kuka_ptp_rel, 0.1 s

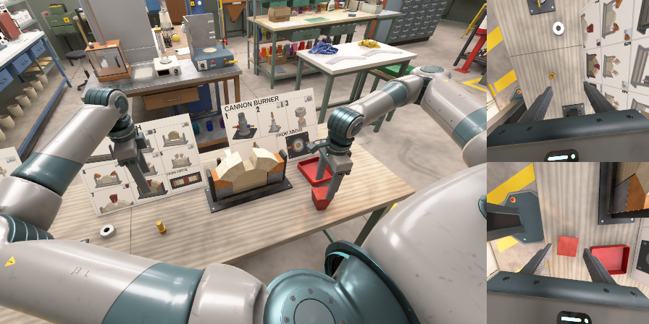R joints 90 36 -95 137 -94 87 27, 411 -130 102, 0 0 -100, 96 -28 0, 80. L joints 90 58 -79 94 91 -101 -58, 616 417 198, 1 0 -100, 100 -8 1, 80. Torso joints 730. Base. Camera 51 313 693, 68 -28 -68, -41 -91 -4

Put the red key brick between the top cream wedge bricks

R: PTP_REL {A1 -0.04, A2 -0.01, A3 -0.01, A4 -0.03, A5 -0.05, A6 -0.01, A7 -0.01}
